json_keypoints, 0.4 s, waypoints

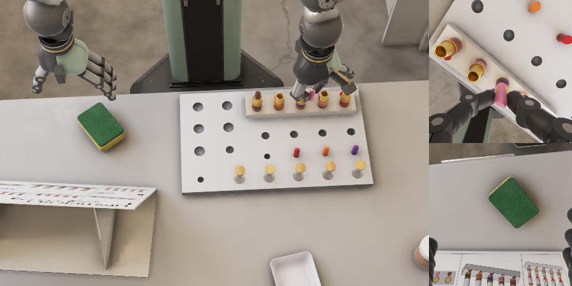R 450 -250 1077, 0 0 -100, 0 100 0, 126, tips 0 -75 145, 23 74 147, 0 74 147, -23 74 147. L 445 230 1018, -3 4 -100, 61 -79 -5, 8, tips 0 14 145, 23 -87 141, 0 -12 146, -23 -85 142. Base. Camera 1197 31 2255, -46 0 -89, 3 100 -2
{"right": {"points": [450.1, -250.5, 1196.5, 450.0, -323.4, 1076.5, 449.9, -177.3, 1076.6], "thumb": [0.0, -75.3, 145.1], "index": [23.0, 73.6, 146.7], "middle": [0.0, 73.6, 146.7], "ring": [-23.0, 73.6, 146.7]}, "left": {"points": [448.8, 225.6, 1137.9, 453.6, 219.1, 1017.3, 436.4, 241.5, 1018.7], "thumb": [0.0, 14.1, 144.7], "index": [23.0, -86.8, 140.7], "middle": [0.0, -11.8, 146.1], "ring": [-23.0, -84.6, 142.1]}, "base": [0.0, 0.0, 0.000]}

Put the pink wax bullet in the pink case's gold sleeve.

{"right": {"points": [450.1, -250.5, 1196.5, 450.2, -323.5, 1076.4, 450.0, -177.4, 1076.5]}, "left": {"points": [430.0, 255.2, 1133.1, 431.8, 252.4, 1012.7, 419.8, 268.3, 1013.8], "thumb": [0.0, 9.6, 143.1], "index": [23.0, -84.0, 141.8], "middle": [0.0, -5.5, 143.9], "ring": [-23.0, -84.2, 142.4]}}
